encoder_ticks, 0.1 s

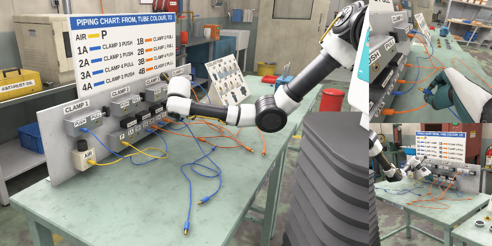R joints 28 15 70 -32 -101 132, 481 -490 100, 33 -33 -88, -71 -70 0, 1, tips 17 36 124, 16 58 125, 7 45 63, -10 42 56, -22 41 51. Torso joints 389. Base. Camera 454 589 528, 1 -92 -38, -100 -1 1
2370,2215,2842,1679,893,3549,1,17,36,124,16,58,125,7,45,63,-10,42,56,-22,41,51,389,0,0,2048

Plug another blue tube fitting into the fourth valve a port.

2339,2250,2877,1714,915,3519,0,18,46,121,17,48,122,7,45,64,-11,43,57,-21,42,51,389,0,0,2048
